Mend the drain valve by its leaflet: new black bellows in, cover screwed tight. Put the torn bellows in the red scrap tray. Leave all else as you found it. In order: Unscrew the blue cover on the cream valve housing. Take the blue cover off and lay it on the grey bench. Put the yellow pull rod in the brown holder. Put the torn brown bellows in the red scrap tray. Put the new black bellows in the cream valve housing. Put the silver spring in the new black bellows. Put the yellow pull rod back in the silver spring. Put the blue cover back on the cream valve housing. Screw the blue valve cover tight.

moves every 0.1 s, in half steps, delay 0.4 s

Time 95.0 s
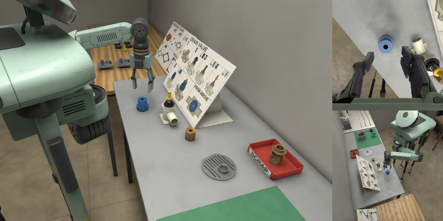C534 R472619480500600500597500477060e385581471

hold
hold
R500502500
R500512500
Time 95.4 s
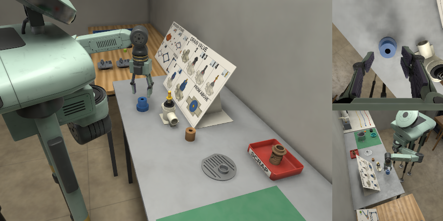C534 R471626481500600500597500477060e383584471

R501524498
R500536500
R498540499
R498536499
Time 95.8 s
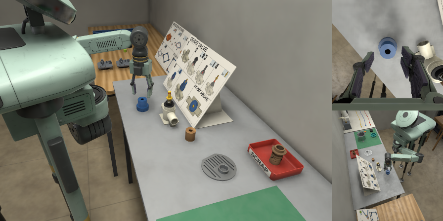C534 R471627481500600500597500477060e383584471

R500528500
R500518500
R500512500
hold
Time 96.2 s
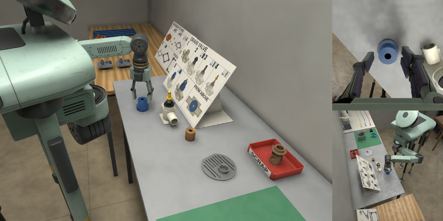C534 R471634481500600500597500477060e383587471

hold
hold
R500500500500500500469
hold
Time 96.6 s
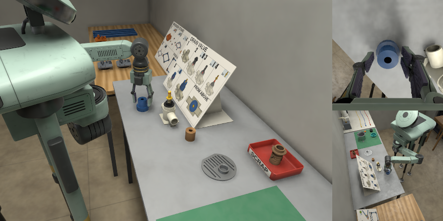C534 R471638481500600500597500477060e382589472

hold
hold
hold
hold
hold
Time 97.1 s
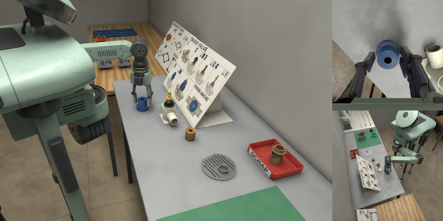C534 R471638481500600500597500477051e382589472

hold
R501492498500496500500
R501480498500490500500
R503460499500480500500
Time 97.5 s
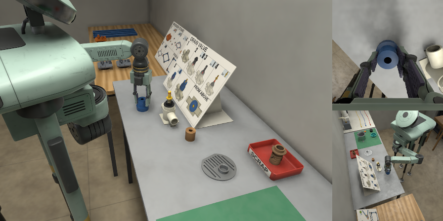C534 R471638481500600500597500477040e382589472

R503438499500468500500
R508420495500462500500
R515404491500460500500e523442491
R528402483500462500500e540464512
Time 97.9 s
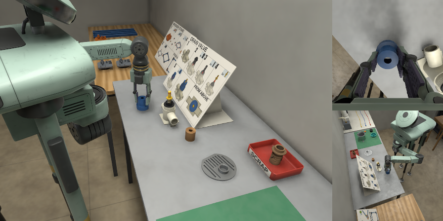C534 R471635480500600500598500482040e382588471

R540406476499462502500e556474524
R554414468499462502500e572480535
R567424460500460500500e587486542
R574440453500460500500e591482536
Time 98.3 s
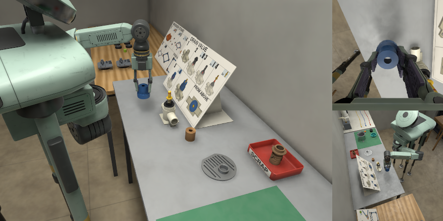C534 R473617479500600500600500509040e385577469

R579458449500462500500e592474524
R579478449500466500500e584472514
R566500457500474500500e563476505
R545516472498484499500
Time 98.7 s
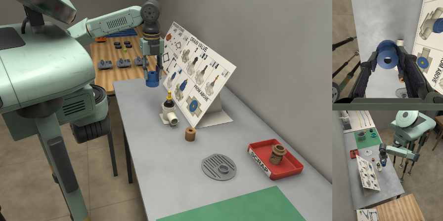C534 R485600472500600500593500537040e399573475

R523524486498492499500
R507522497
R500516500
R500510500
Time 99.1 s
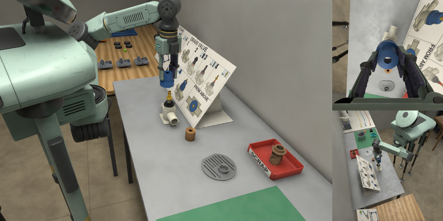C534 R500596462499600500582501557040e416567478

hold
hold
hold
R499512502
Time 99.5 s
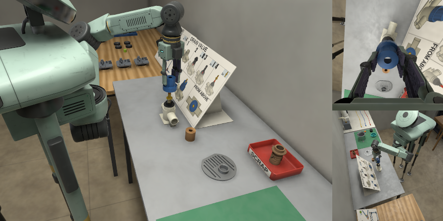C534 R502601461499600500581501558040e418567479

R499524502
R499538502
R500546500
R500542500
R500530500
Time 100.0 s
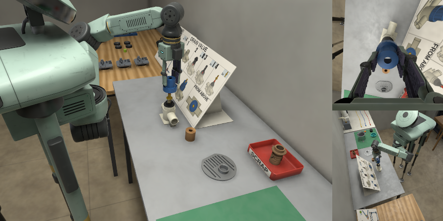C534 R502601461500600500581501558040e418568479

R500518500
R500510500
hold
hold
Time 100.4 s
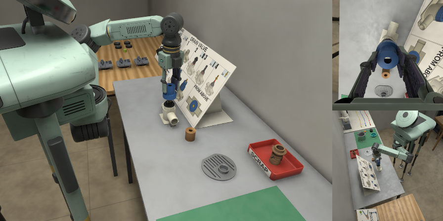C534 R502610461499600500581501558040e417571481

R500500500
hold
hold
R500502500
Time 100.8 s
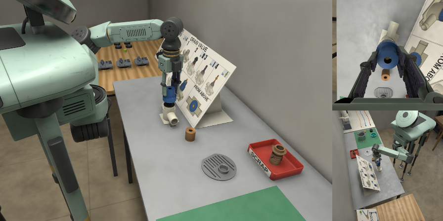C534 R502613461500600500581501558040e416572481

R500506500
R500508500
R500508500
R500510500
R500510500
R498510499
R498510499e499510504
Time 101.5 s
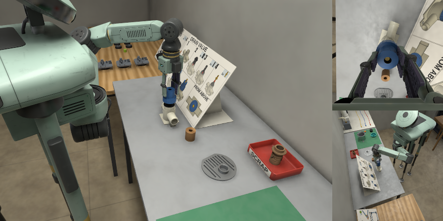C534 R502614461499600500581501558040e416572481

R500510500
R500510500
R500510500
R500510500
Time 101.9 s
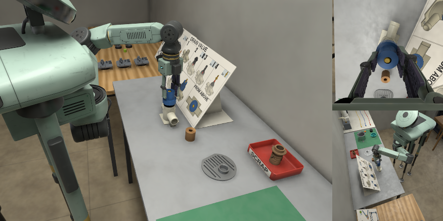C534 R501616461499600500581501558040e416573482

R500510500
R500510500
R500510500
R500510500
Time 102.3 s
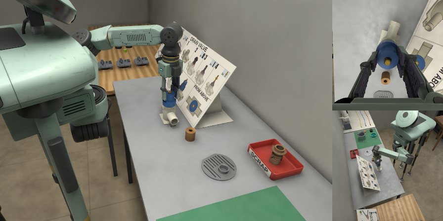C534 R501618461499600500581501558040e416574482

R500500500
hold
hold
hold
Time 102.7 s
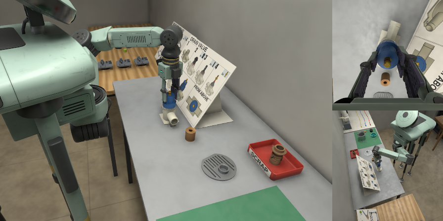C534 R502620461500600500581500558040e416575483

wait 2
R500500500500526500500
R500502500500556500500
R500502500500584500500
R500502500500600500500e511536517
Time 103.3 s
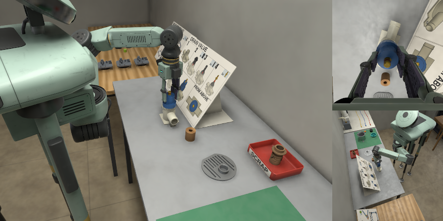C534 R502620461500600500581500558040e416575483

R500502500500610500500e506520509
R500502500500612500500e499504502
R500502500500612500500e497500501
R500502500500612500500e501508503
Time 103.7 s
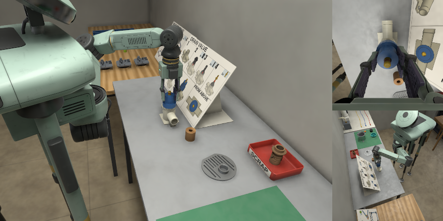C534 R502620461500600500599500517040e417580485

R500502500500612500500e499504502
R500502500500610500500e495494497
R500502500500612500500e498498499
R500502500499612502500e500500500
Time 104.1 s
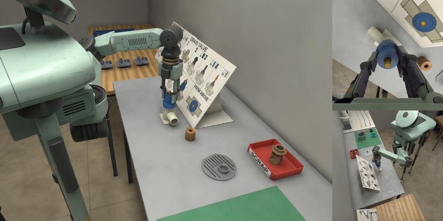C534 R502620462500600500580500440040e418582486

R500502500499612502500e502506504
R500502500500610500500e499504502
R500504500500610500500e497496498
R500504500500614500500e498500499
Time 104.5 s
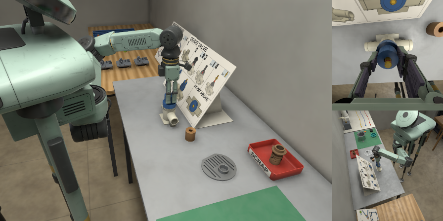C534 R502620462500600501512501401040e418582486

R500504500500614500500e502504501
R500504500500610500500e502504501
R500504500500610500500e500500500
R500504500500612500500e498498499
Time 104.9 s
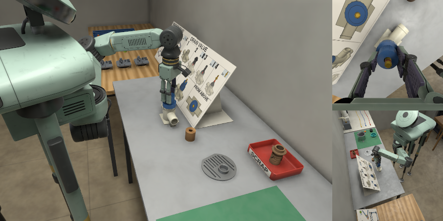C534 R502620462500600500436501423040e418582486

R500504500500612500500e498498499
R500504500500612500500e503508502
R500504500500612500500e500502500
R500504500500610500500e498492496
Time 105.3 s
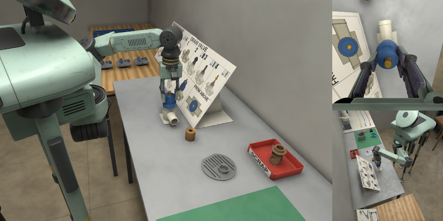C534 R502620461500600500402500482040e418583486

R500504500500612500500e502502501
R500504500500608500500e504512505
R500504500500594500500e503506502
R500504500500574500500
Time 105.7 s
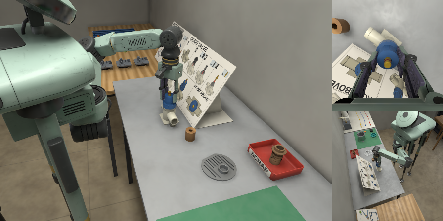C534 R502621461500600500426501567040e418583486

R500504500500542500500
hold
hold
hold
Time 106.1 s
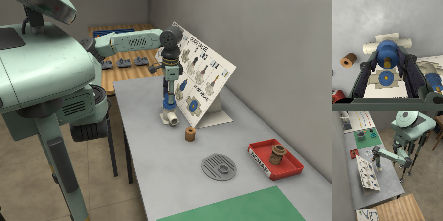C534 R502621461500600500489500599040e418583487

R500500500500500500500
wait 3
R500500500500500500515
R500500500500500500513
hold
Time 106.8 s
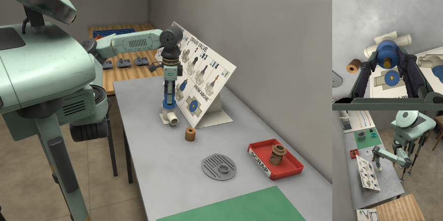C534 R502621461500600500501500600040e419585487

hold
R500500500500488500500
R500502500500464500500
R500502500500436500500
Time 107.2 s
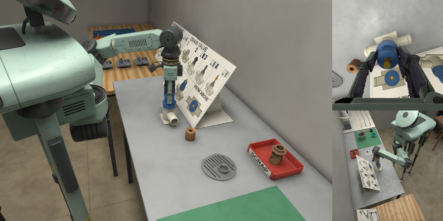C534 R502621461500600500501500600048e419586488

R500500500500408500500e479450477
R500498500500394500500
R500498500500390500500e488464482
R500500500500388500500e496492495
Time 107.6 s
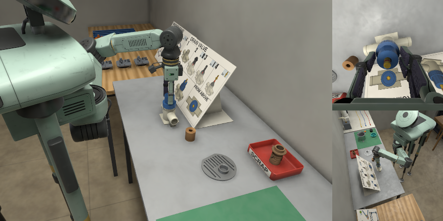C534 R502621461500600500484500599053e419584487

R500500500500386500500e499496497
R500500500500386500500e498498499
R500500500500386500500e499502502
R500502500500384500500e498498499
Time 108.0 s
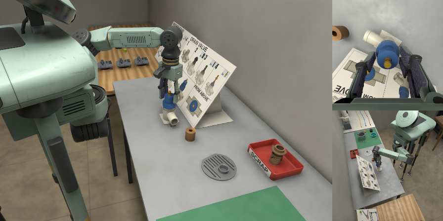C534 R502621461500600500427500568053e415575482

R500500500500386500500e498498499
R500498500500386500500e500502500
R500500500500388500500e500502500
R500500500500388500500e500502500
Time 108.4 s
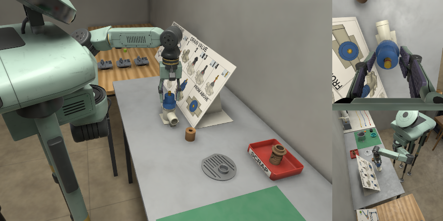C534 R502621461500600500400500492053e415574482

R500500500500386500500e500498500
R500500500500384500500e500498500
R500500500500386500500e500498500
R500500500500388500500e501506503
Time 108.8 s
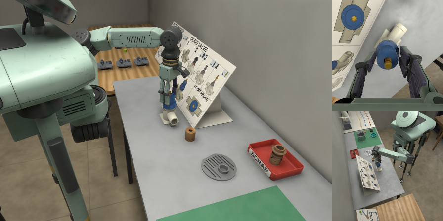C534 R502621461500600500446500416053e415574482

R500500500500388500500e499498497
R500500500500388500500e499496497
R500500500500386500500e502502501
R500500500500392500500e502506504
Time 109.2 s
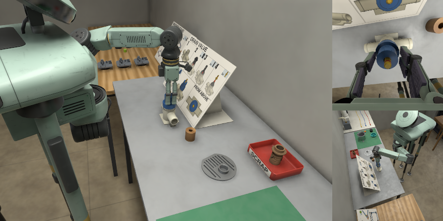C534 R502621461500600500526500403053e415574482

R500500500500412500500e504508505
R500500500500434500500
R500500500500466500500
hold
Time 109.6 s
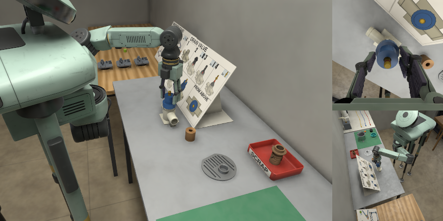C534 R502621461500600500583500445053e415574482

hold
R500500500500502500476
hold
hold
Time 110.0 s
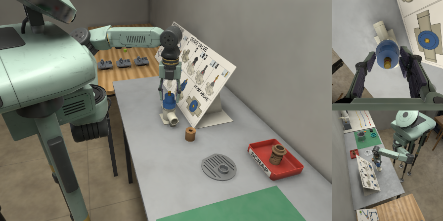C534 R502621461500600500600500490053e415573482

hold
hold
hold
hold
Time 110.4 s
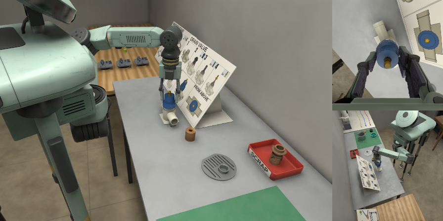C534 R502621461500600500599500490045e415573482

R500500500500522500500
R500500500500550500500
R502500501500580500500e517550525
R502500501500598500500
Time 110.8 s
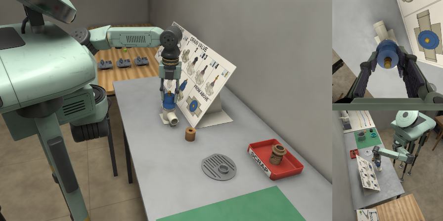C534 R501621461500600500599500489040e415573482

R502502501500610500500e513530513
R502502501500614500500e500498500
R502502501500616500500e500500500
R500502500500614500500e502502501
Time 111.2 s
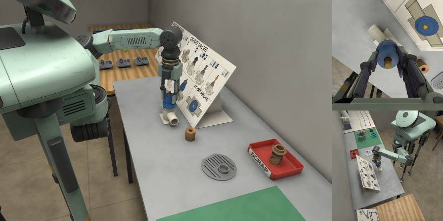C534 R501621461500600500586500450040e416579485

R501502498500614500500e503506502
R501502498500614500500e502502501
R501502498500614500500e499496497
R501502498500614500500e498498499
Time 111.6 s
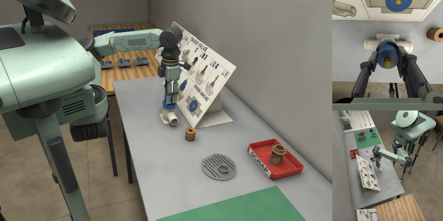C534 R502621462500600500533500405040e418582486

R501502498500616500500e502502501
R501500498500614500500e502502501
R501500498500614500500e498496499
R499500497500614500500e500500500
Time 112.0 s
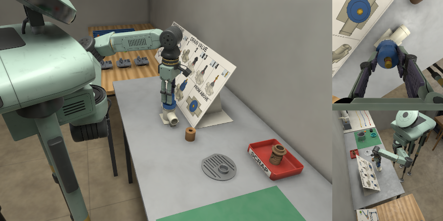C534 R502621462500600500444500417040e418583486

R498500499500612500500e500500500
R498500499500614500500e498498499
R498500499500614500500e498498499
R498502499500614500500e498498499
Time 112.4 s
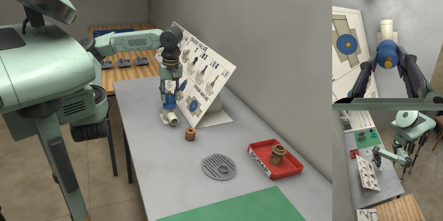C534 R502621462500600500403500476040e418583486

R498502499500616500500e501508503
R498502499500612500500e502504501
R500500500500598500500e504512505
R500500500500580500500
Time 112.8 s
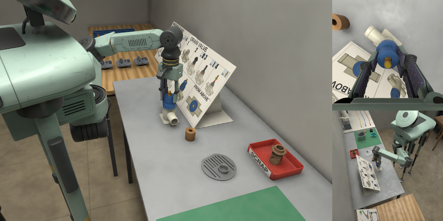C534 R502621461500600500422500563040e418583486

R499500502500548500500
hold
hold
hold
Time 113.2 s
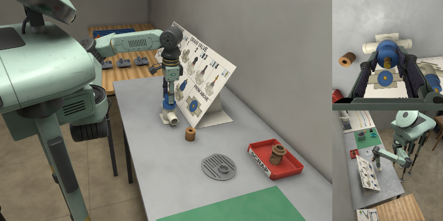C534 R502621461500600500486500599040e418584487

R500500500500500500515
R500500500500500500513
hold
hold
hold
